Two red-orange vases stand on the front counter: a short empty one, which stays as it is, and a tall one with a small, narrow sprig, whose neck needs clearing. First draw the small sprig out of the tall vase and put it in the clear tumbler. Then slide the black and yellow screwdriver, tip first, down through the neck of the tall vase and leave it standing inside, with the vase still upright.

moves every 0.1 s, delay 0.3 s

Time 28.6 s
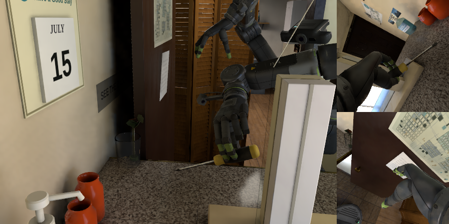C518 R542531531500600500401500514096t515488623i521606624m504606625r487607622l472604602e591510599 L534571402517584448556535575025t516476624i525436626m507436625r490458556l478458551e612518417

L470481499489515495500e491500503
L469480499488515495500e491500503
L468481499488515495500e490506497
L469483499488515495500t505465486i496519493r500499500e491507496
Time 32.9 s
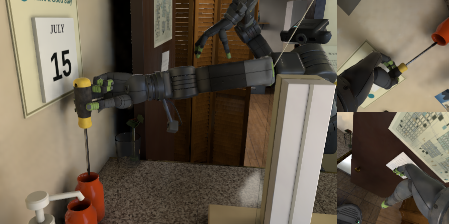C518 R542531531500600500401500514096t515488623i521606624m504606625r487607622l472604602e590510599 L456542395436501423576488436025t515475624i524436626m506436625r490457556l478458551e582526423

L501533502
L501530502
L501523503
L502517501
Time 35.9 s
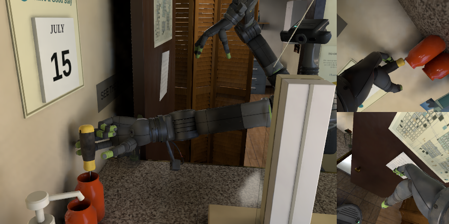C518 R542531531500600500401500514096t515488623i521606624m504606625r487607622l472604602e590510599 L459567399436501423576487436076t515499624i524408626m506408626r490460566l478461559e585544409

L517496521
L512496516
L506498509
hold
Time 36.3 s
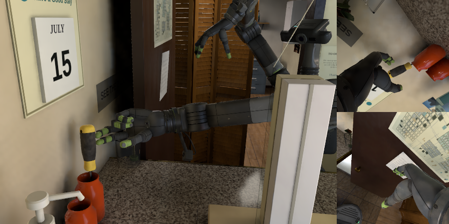C518 R542531531500600500401500514096t515488623i521606624m504606625r487607622l472604602e590510599 L468566409436501423576487436076t515499624i524408626m506408626r490460566l478461559e590542407

L501499501
hold
hold
hold
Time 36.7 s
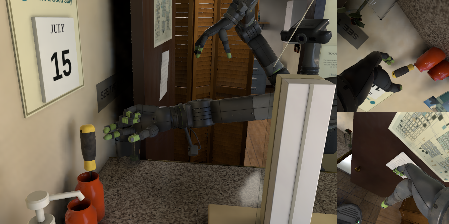C518 R542531531500600500401500514096t515488623i521606624m504606625r487607622l472604602e590510599 L470565412436501423576487436076t515499624i524408626m506408626r490460566l478461559e590541407

hold
hold
hold
hold
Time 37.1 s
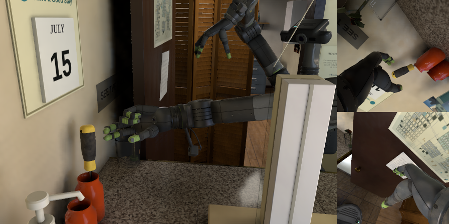C518 R542531531500600500401500514096t515488623i521606624m504606625r487607622l472604602e590510599 L470565412436501423576487436076t515499624i524408626m506408626r490460566l478461559e590541407

hold
hold
hold
hold
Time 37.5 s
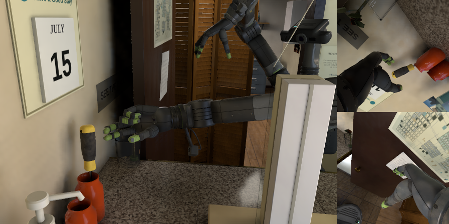C518 R542531531500600500401500514096t515488623i521606624m504606625r487607622l472604602e590510599 L470565412436501423576487436076t515499624i524408626m506408626r490460566l478461559e590541407

done
